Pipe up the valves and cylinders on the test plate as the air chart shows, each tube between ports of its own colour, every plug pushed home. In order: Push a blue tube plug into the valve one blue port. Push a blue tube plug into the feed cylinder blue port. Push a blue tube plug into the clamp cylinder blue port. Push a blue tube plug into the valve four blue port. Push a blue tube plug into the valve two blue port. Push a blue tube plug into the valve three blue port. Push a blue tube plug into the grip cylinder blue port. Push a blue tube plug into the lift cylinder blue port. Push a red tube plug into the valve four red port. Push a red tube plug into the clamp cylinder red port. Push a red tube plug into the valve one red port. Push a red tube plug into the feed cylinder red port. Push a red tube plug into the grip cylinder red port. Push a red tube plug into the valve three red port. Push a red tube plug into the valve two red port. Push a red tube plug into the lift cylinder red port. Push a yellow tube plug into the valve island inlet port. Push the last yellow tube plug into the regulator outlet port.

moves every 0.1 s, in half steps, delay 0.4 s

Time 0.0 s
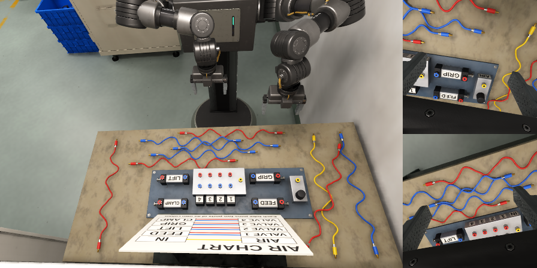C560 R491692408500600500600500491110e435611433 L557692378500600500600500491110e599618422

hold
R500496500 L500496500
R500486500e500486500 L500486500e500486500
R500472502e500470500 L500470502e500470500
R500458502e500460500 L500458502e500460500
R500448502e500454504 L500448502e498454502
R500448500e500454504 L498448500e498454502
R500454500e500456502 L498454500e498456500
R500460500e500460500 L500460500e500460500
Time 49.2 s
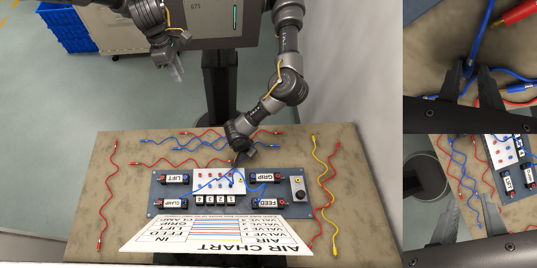C560 R470642386520597489484492402030e396573413 L530761370521595521429500570022e556653376

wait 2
L500494500
L500480500
L502464498
L502452498
L500450500
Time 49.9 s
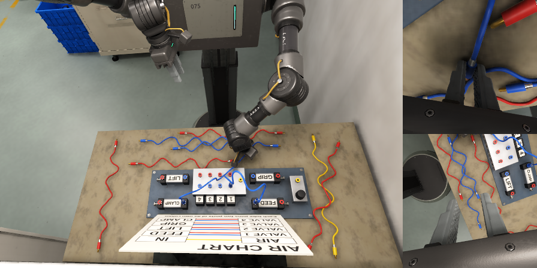C560 R470642386520597489484492402030e396573413 L530761370521595521429500570012e556653376

L500454500
L500470500
L502486500
hold
hold
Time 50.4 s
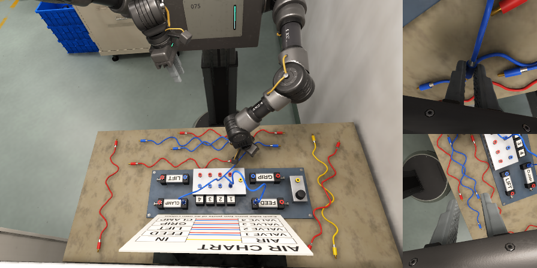C560 R470642386520597489484492402030e396573413 L530752370521596521429500570012e559646374

hold
hold
L498476500498500502500
L494452500496500506500
L480442492484504518500
L462448486472508530500
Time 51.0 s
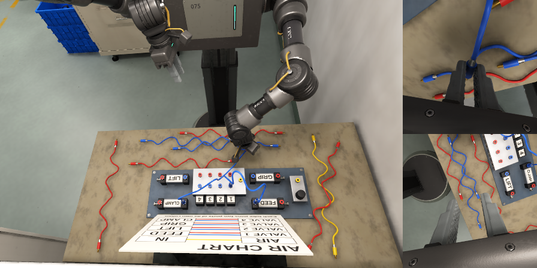C560 R470642386520597489484492402030e396573413 L530748370521595521429500570012e560643374

L444460480462508538500
L434478476456506540500
L426488472450504540500
L426494470448500538500
L426494470450496538500
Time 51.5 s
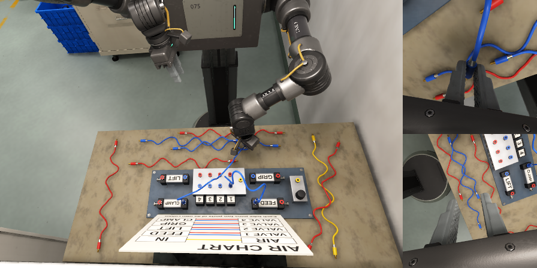C560 R470642386520597489484492402030e396573413 L526737368510599509431500572012e569635373

L428494472450492538500e512554504
L428492470452484540500e502564508
L430490470456476540500e492572510
L432490470460468538500
L434492470464462534500
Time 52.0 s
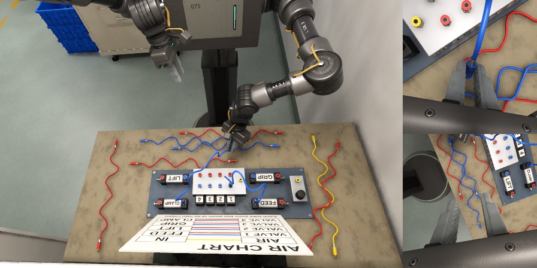C560 R470642386520597489484492402030e396573413 L507733361476591466431509572012e578639374

L436496466466456530500
L438500458470456524500
L448508440478466516500
L460518424486478510500
L472526420492488506500
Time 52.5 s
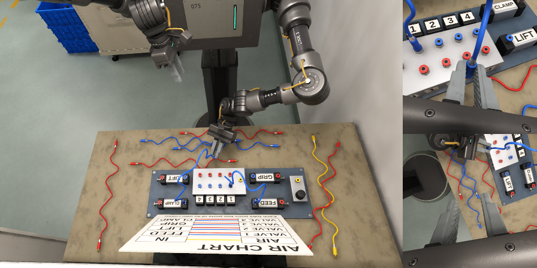C560 R470642386520597489484492402030e396573413 L489730352464560429413507549012e572656376

L482532430
L488530450
L492526468
L494516486
hold
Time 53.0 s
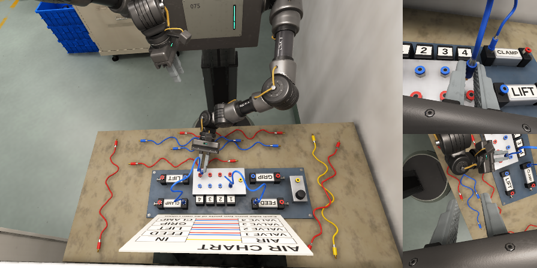C560 R470642386520597488484492402030e396573413 L477733336479541411403500523012e551664380

hold
hold
hold
hold
L494508502
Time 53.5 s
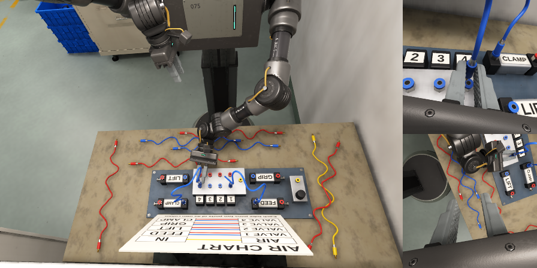C560 R470642386520597489484492402030e396573413 L475738328479541411403500523012e547666381

L490514502
L490518502
L496516496
L498516496
L500516498
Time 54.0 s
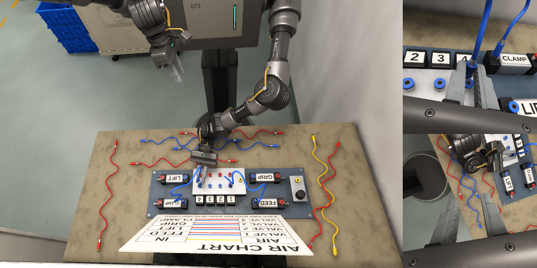C560 R470642386520597489484492402030e396573413 L475739328479541411403500523012e546666382

L500520498
L502522498
L502524498
L500524498
L500522498
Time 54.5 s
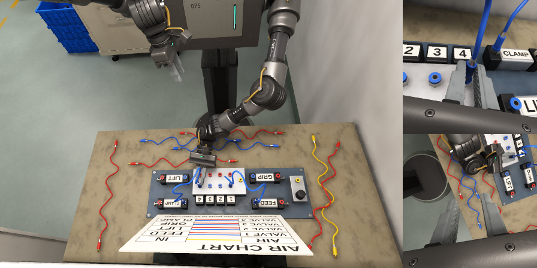C560 R470642387520597488484492402030e396573413 L474743328479541411403500523012e543669384

hold
L500514498
L500508498
L500506498506502498500
L500504498
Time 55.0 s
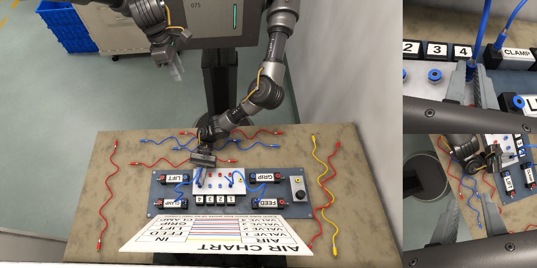C560 R470642387520597488484491402030e396573413 L474744328479539410403500523012e542670385

hold
hold
hold
L502506498
L502510498502500500518
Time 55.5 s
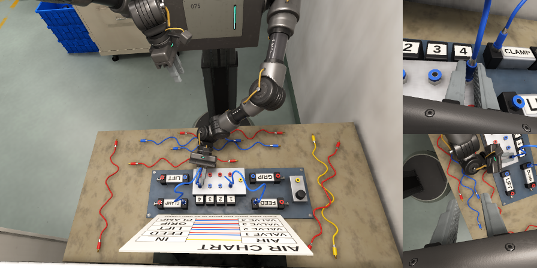C560 R470642386520597488484492402030e396573413 L474744328478540411403500523012e543670384

hold
hold
L500502496
L502498502500500500492
L506490524
L514482548
